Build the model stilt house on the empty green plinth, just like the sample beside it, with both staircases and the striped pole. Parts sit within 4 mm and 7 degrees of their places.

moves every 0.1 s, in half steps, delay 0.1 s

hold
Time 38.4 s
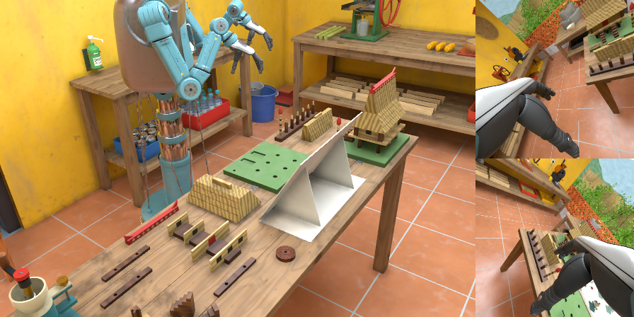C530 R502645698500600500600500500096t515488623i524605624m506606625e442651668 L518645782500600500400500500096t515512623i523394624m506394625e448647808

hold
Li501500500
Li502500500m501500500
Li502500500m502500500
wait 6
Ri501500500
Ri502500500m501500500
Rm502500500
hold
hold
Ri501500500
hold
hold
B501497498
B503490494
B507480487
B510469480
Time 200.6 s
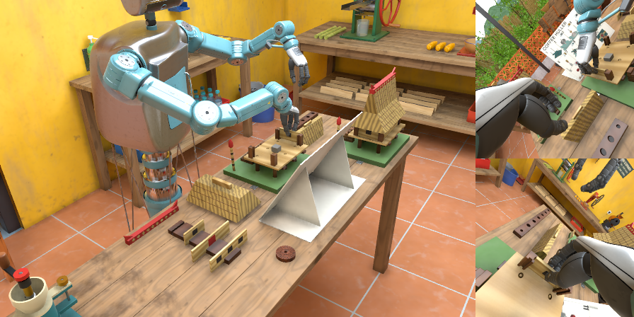C530 R542686629500600498565501576001t516539624i524554626m507555625e467642573 L555653680500600500441500581027t516474624i524432626m506432625e492638738

R500510500
R500510500
R500510500
R500506500
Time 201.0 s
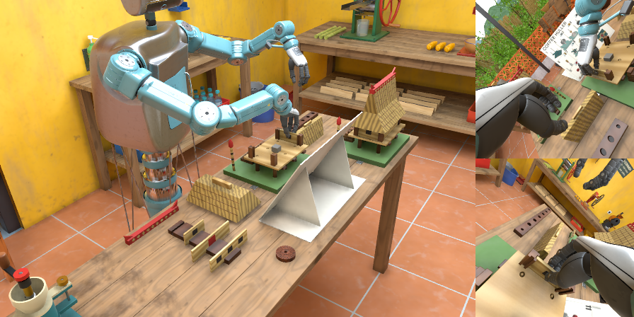C530 R542688629501600498565501576001t516539624i524554625m507555625e467643574 L555653680500600500441500581027t516474624i524432626m506432625e492638738

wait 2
Rt502507498i499496499m500497499
R500504500t499500500i500499500m500499500
Rt500499500i500501500m500501500
Rt500499500i500502500m500502500
Rt500499500i500503500m500503500
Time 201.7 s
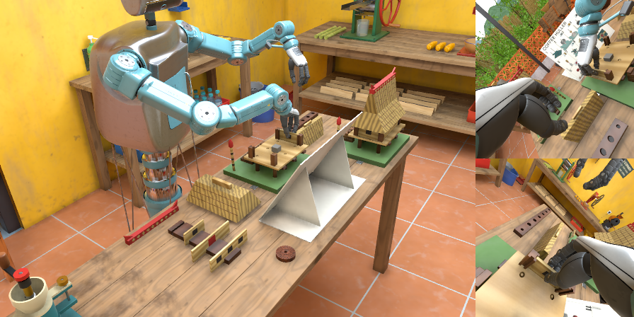C530 R542688629501600498565501576004t515536625i525555626m507556625e467643574 L555653680500600500441500581027t516474624i524432626m506432625e492638738

R500496498t500498500i500503500m500503500
R500472498t500493499i500507500m500506500
R497450493500502500500t500494499
R482448466500512500500t500496500i499505500
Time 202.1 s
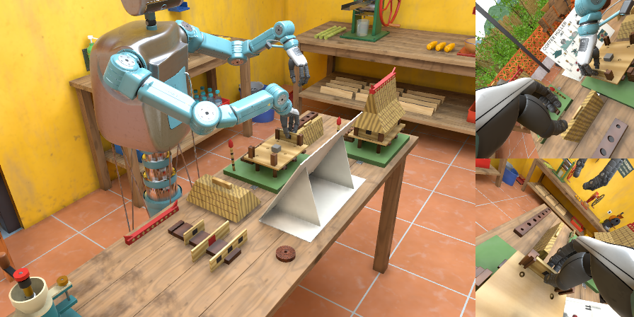C530 R542685629501600498565501576013t515532624i525560626m507561625e467642572 L555653680500600500441500581027t516474624i524432626m506432625e492638738

R463462435500524500500t500499500
R451480410500530500500
R448490404502532500500e447522409
R448498402502534502500
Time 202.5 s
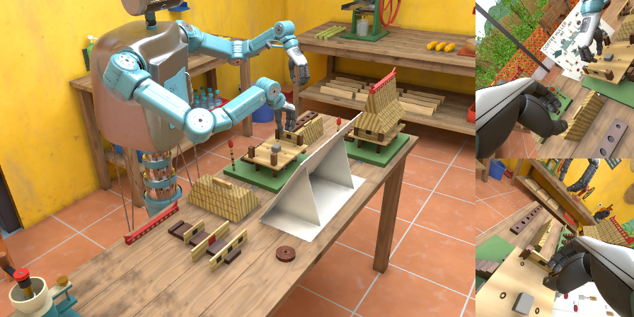C530 R534678615501600498577500564018t515530624i524564626m507563625e458646555 L555653680500600500441500581027t516474624i524432626m506432625e492638738

R448500402500534502500
R446502401500532502500
R444504401500532502500
R444504401500532502500
